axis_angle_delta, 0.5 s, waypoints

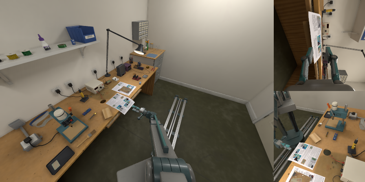R 658 -28 4, 76 65 -7, 6 4 100, 39. Base. Camera 35 143 816, 72 -24 -66, -32 -95 0

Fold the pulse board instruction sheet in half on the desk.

position: 0.5 0.4 -2.7; rotation: 0.63 -0.78 -0.02 13.9
base: 0.0 0.0 0.0
